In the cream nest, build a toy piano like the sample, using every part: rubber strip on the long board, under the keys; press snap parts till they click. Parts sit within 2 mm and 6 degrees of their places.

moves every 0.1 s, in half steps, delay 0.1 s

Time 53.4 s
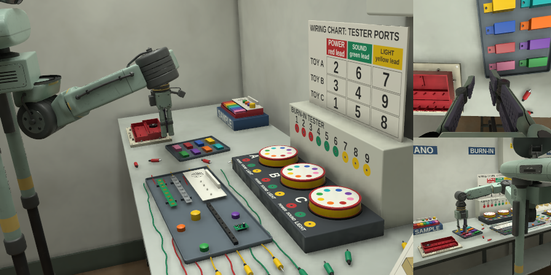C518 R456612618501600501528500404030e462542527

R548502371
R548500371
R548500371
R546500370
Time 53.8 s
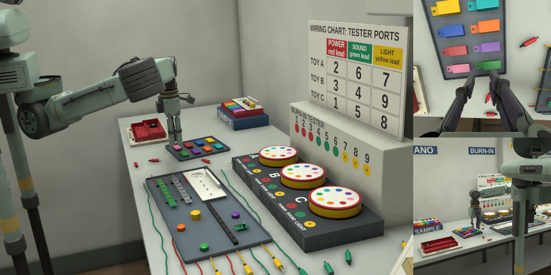C518 R464612594500600501528501404030e453544501

R547500372497498501500
R547500372
R548500371
R544502373e431522427
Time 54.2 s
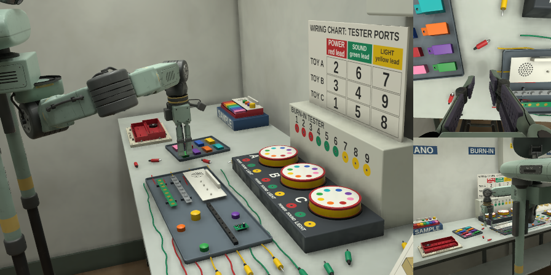C518 R475612565500600500529500404030e439547482

R546502370
R545500371500498500500
R546500374
R546500374
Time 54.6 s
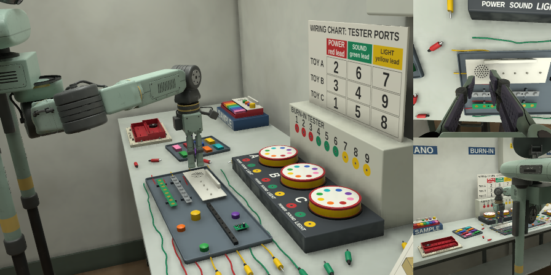C518 R484612539500600501530501405030e425551470

R548500371
R547500372498498499500
R546500374
R546500374
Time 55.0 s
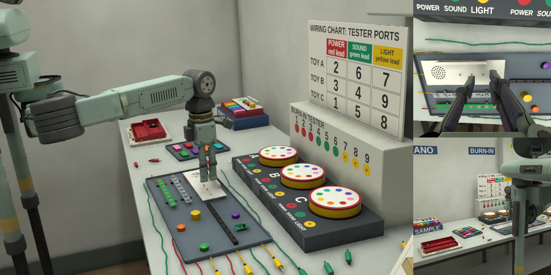C518 R494612512500600501531501405030e417554465

R548500371
R546500374
R545500379498498499500
R543500382
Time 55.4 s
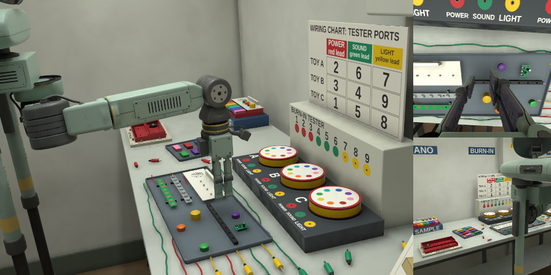C518 R504612486500600501532501405030e416556464

R538504400
R529508423
R518516459
R509522482
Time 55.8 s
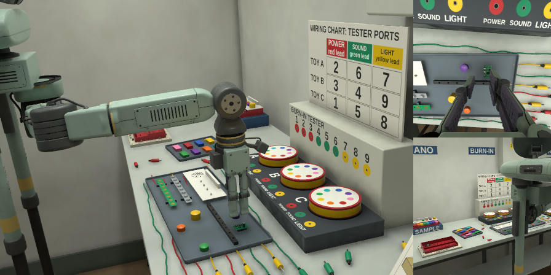C518 R509613470500600501532501405030e419558466

R506518499
hold
hold
hold
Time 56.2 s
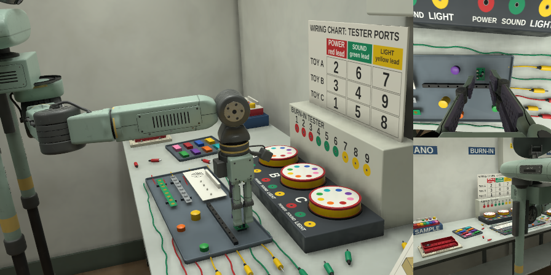C518 R510616469500600500532500405030e419559466

hold
R502502504
R504506508
R506514506
R503520502
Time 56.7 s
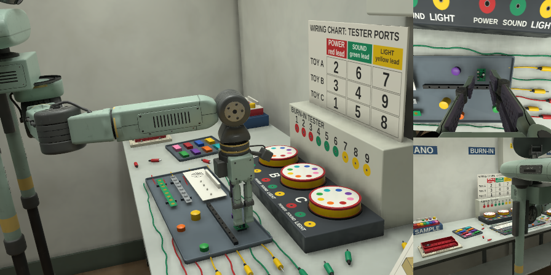C518 R511617470500600500532500405030e420559466

R500522500
R500520500
R500516500
R500510500
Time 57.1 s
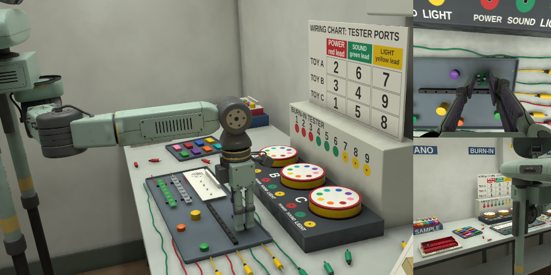C518 R511621470500600500532500405030e420561466

hold
hold
R500500500500500500482
hold
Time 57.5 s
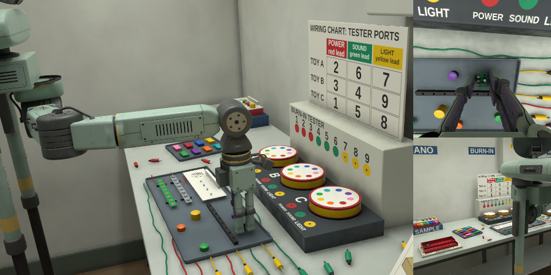C518 R511622470500600500532500405030e420561466

hold
hold
hold
hold
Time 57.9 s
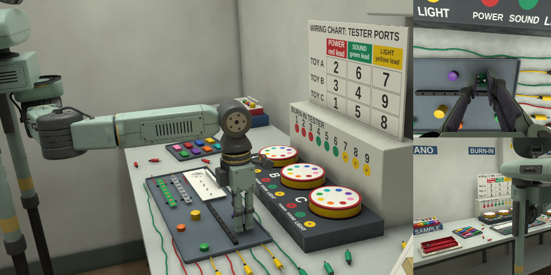C518 R511622470500600500532500405020e420561466

R500500500500500500491
hold
hold
hold
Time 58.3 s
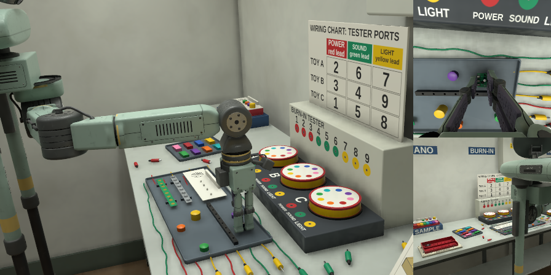C518 R511622470500600500532500405019e420561466

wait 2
R500486500
R500472500
R500460500
R500460500
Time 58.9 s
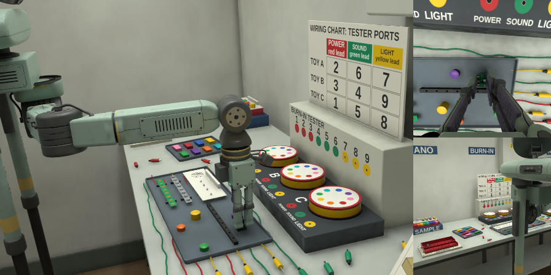C518 R511616470501600500532500405019e420559466

R500474500
hold
hold
hold
R497494508
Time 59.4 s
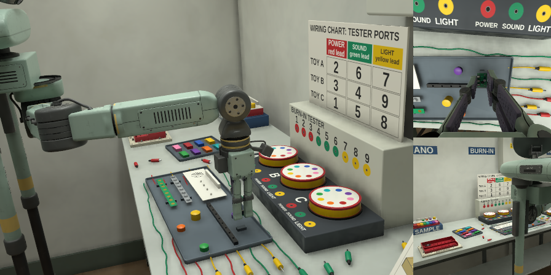C518 R511614470500600500532500405019e420557466

R493488517
R483488544
R473496573e484500492
R463500603
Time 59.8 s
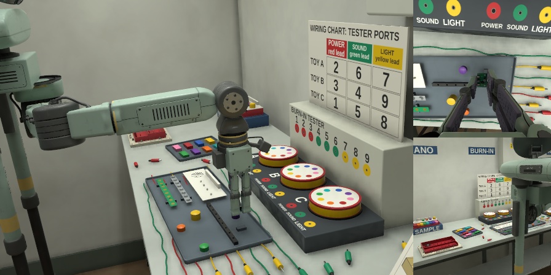C518 R508612476501600500532500405019e418556465

R456502617501502503500
R453500625
R452500629
R452500629
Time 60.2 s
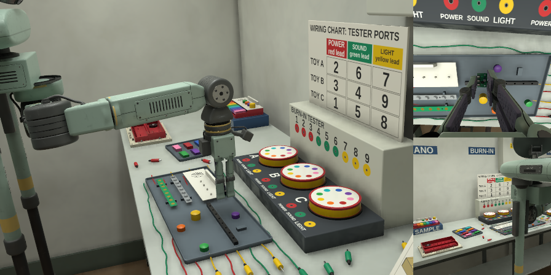C518 R499612500500600499531499405019e416554465

R452500629502502501500
R452500629
R453500625
R452500629
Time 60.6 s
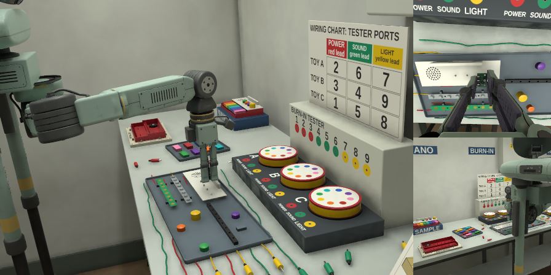C518 R489612526500600499530499405019e422551468

R454500626e551494532
R452500629502502501500
R453500628
R453500628
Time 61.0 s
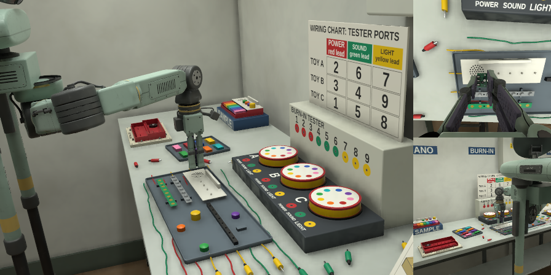C518 R479612552500600499529499404019e434549477

R454500623
R452500626
R453500625
R454500626503502499500
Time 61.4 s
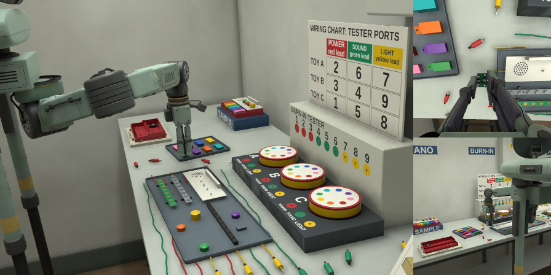C518 R468612581500600499529499404019e448545494

R455500624e560492608
R454500623e555496612
R452500626500500500500e550496623
R454500623500502500500
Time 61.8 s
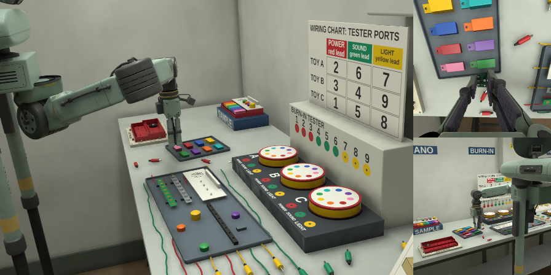C518 R460612604500600500528500404019e460543517

R454500626
R454500626
R454500626
R453498628
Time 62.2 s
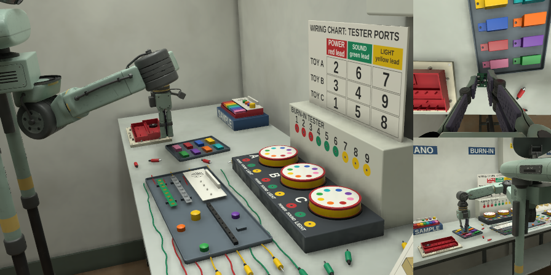C518 R450613630500600499527499404019e464542545

R455500624503502499500
R455500621
R460500610
R469500585
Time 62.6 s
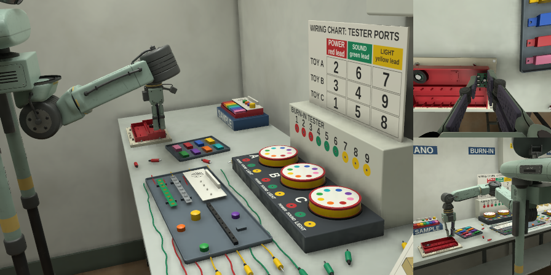C518 R440613655499600499527499404019e461543571

R481502557
R494506527
R499508509
R502508501
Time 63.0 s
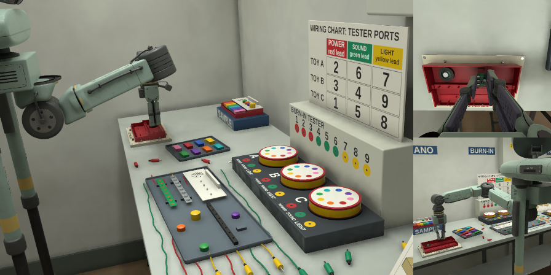C518 R436614666500600500527500404019e458545578

hold
hold
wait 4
R500504500
R500510500
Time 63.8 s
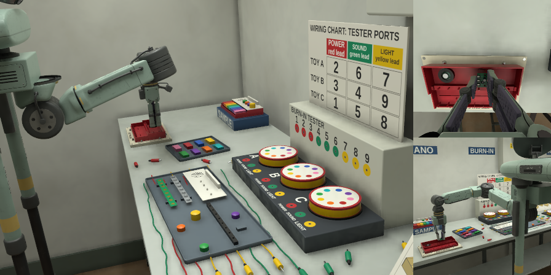C518 R437614666500600500527500404019e459545578

R500516500
R500522500
R501522498
R501520498
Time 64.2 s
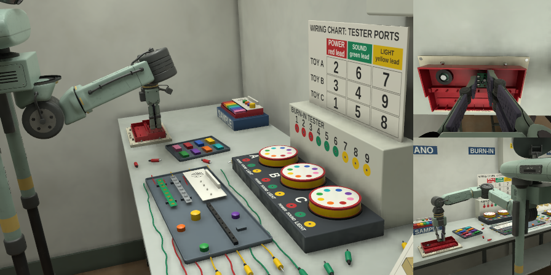C518 R437618666500600500527500404019e459547579

R500516500
R500514500
R500512500
R500510500
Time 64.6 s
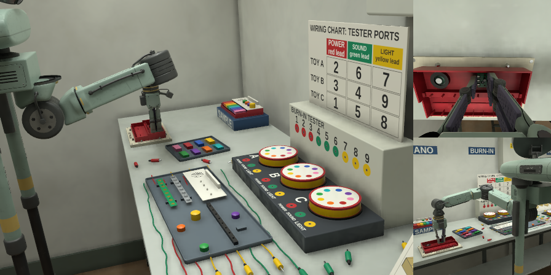C518 R437620666500600500527500404019e459548579

hold
hold
R500506500
R500502500
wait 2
R500502500500500500514
R500500500500500500506
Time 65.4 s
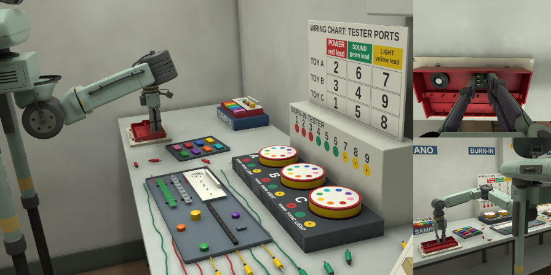C518 R437621666500600500527500404021e459548579

hold
hold
hold
hold
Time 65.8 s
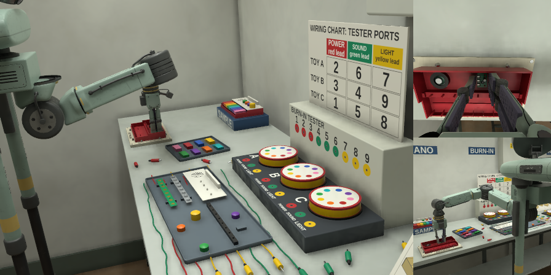C518 R437620666500600500527500404026e459548579

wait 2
R500488500
R500476500
R500462500
R501458498500500500504
R502472489500496500500
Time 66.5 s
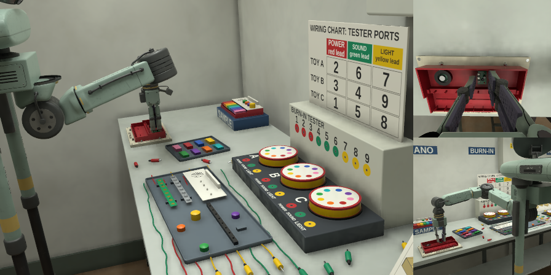C518 R437615666500600501527500404026e459545578

R504488476500492500500
R509498443500482500500e517500449
R516500412498472499500e526502418
R521502389499464502500
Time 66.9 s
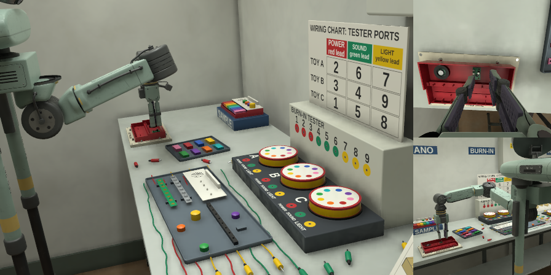C518 R438612658500600501535500406030e462544568

R523500376499460502500
R524500367499458502503
R525500362498456499503
R523500364497456501497
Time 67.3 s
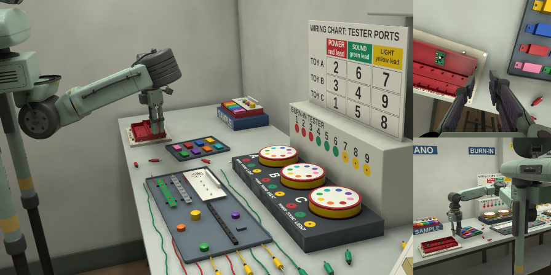C518 R443612632500600501560501420032e465544540

R523502369497456501500
R523502364497456501500e471526356
R523500364499456502500
R524500367499456502500
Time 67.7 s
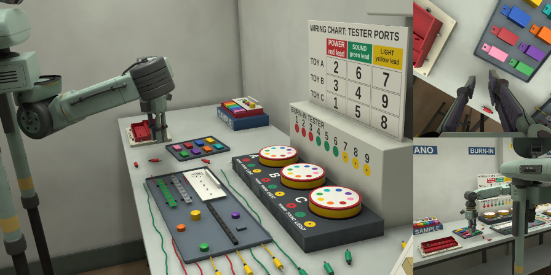C518 R448612601500600501584500446027e459549510

R523500369497458501500
R524502367497458501500
R524500367497456501500
R524502367497456501500
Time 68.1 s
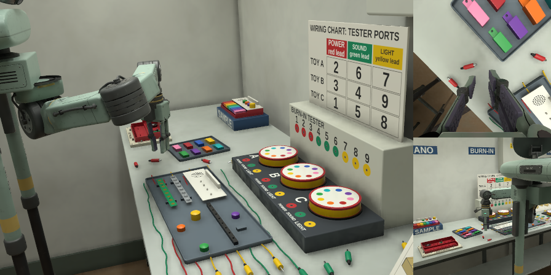C518 R453612573500600501597500474027e442555483

R523500369497456501500
R524500367497458501500
R524500367497458501500
R526502368499458502500e386512441
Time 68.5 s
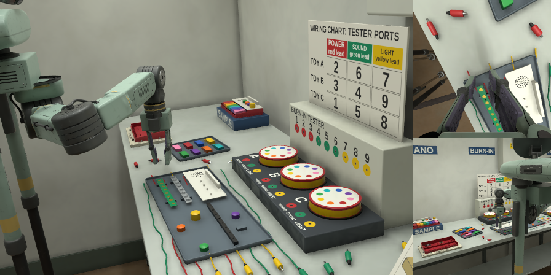C518 R457612550500600500600500500027e419563465

R523502371500458500500e390500456
R520504395498466499500
R513508422498474499500
R509518453497486501500
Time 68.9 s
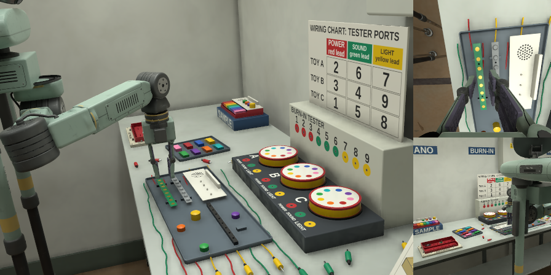C518 R462613524500600501596499529027e401565458

R504522479497494501500
R503516495
R500506500
hold
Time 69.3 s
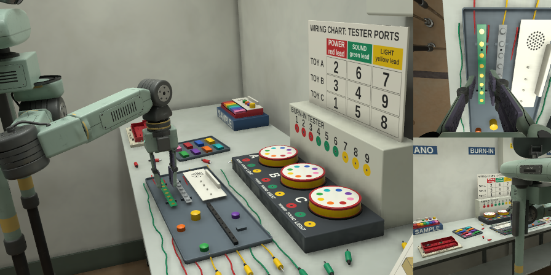C518 R463616521500600500595500532027e400566457

R500500500
hold
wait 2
R501510498
R501520498
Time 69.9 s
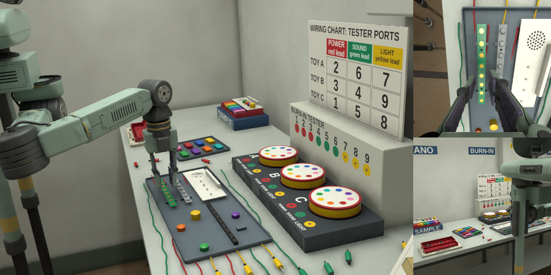C518 R463617521500600500595500532027e400567457

R499526497
R500524500
R500518500
R500512500
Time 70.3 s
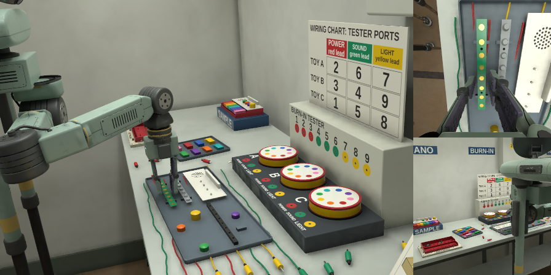C518 R463622521500600500595500532027e399569457

hold
R500502500
hold
R500500500500500500483
hold
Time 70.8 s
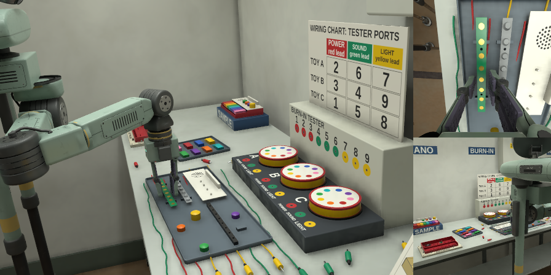C518 R463622521500600500595500532025e399569457

hold
hold
hold
hold
